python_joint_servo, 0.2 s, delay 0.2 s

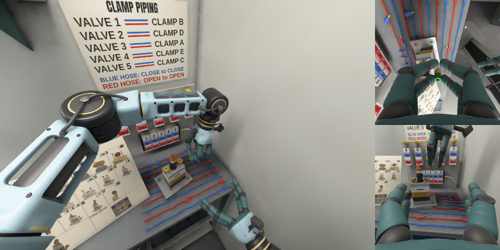R joints -38 36 -22 133 8 10 94, 357 -65 1011, 77 64 7, 64 -77 0, 112, tips 19 -66 131, 19 66 131, -19 66 131, -19 -66 131. L joints 103 10 -101 76 -73 99 -79, 465 35 1072, -14 20 -97, -80 -60 0, 2, tips 19 12 129, 19 -6 128, -19 -12 130, -19 14 130. Torso joints 763. Base. Camera 138 13 1475, 77 12 -62, 16 -99 0
right.servo_j([-0.664, 0.637, -0.385, 2.330, 0.134, 0.175, 1.642])
right.gripper.move(0.112)
right.move_thumb(0.019, -0.066, 0.131)
right.move_index(0.019, 0.066, 0.131)
right.move_middle(-0.019, 0.066, 0.131)
right.move_ring(-0.019, -0.066, 0.131)
left.servo_j([1.792, 0.168, -1.759, 1.327, -1.279, 1.721, -1.374])
left.gripper.move(0.002)
left.move_thumb(0.019, 0.012, 0.129)
left.move_index(0.019, -0.006, 0.128)
left.move_middle(-0.019, -0.012, 0.130)
left.move_ring(-0.019, 0.014, 0.130)
torso.move(0.763)
base.move(0.000, 0.000, 0.000)

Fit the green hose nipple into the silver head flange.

right.servo_j([-0.663, 0.638, -0.385, 2.329, 0.134, 0.176, 1.642])
left.servo_j([1.705, 0.076, -1.801, 1.165, -1.338, 1.661, -1.447])
left.move_index(0.019, -0.007, 0.128)
left.move_middle(-0.019, -0.005, 0.128)
left.move_ring(-0.019, 0.007, 0.128)
